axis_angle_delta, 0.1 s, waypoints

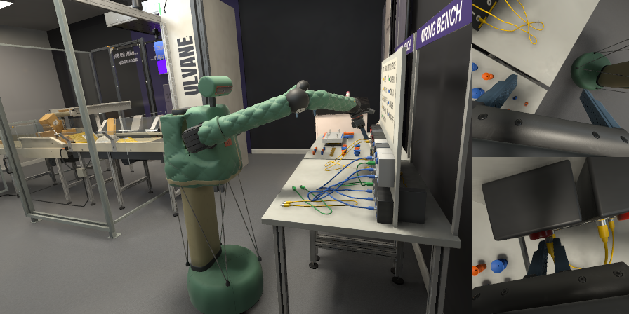R 888 359 1025, 36 0 -93, 0 -100 0, 12. L 517 460 1164, 13 -40 -91, -95 -32 0, 110. Base. Camera 860 -1398 1374, -42 87 -24, 91 41 -10

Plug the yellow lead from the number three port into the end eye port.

right position: 0.6 0.1 0.0; rotation: 0.24 -0.97 0.11 0.1; gripper: 0.0
left position: 0.0 0.0 0.0; rotation: -0.11 -0.39 0.92 0.6
base: 0.0 0.0 0.0
